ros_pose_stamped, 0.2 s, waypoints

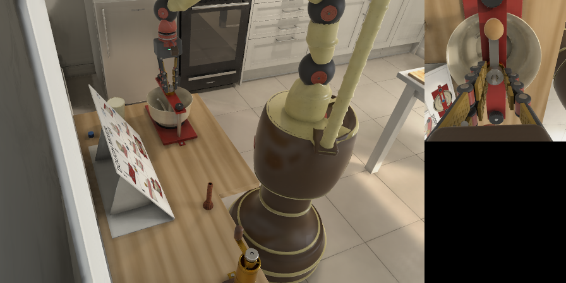R 563 30 180, -6 8 -99, -86 -50 1, 25. Base. Camera 344 1164 912, 3 -75 -66, -99 -10 7
pose: {position: {x: 0.5627, y: 0.0304, z: 0.1803}, orientation: {x: -0.866, y: 0.498, z: 0.046, w: 0.022}}
gripper: {position: 0.0246}
base: {forward: 0.0000, left: 0.0000, turn_left: 0.000}

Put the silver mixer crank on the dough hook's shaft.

pose: {position: {x: 0.5620, y: 0.0303, z: 0.1797}, orientation: {x: -0.866, y: 0.498, z: 0.046, w: 0.021}}
gripper: {position: 0.0397}
base: {forward: 0.0000, left: 0.0001, turn_left: 0.000}
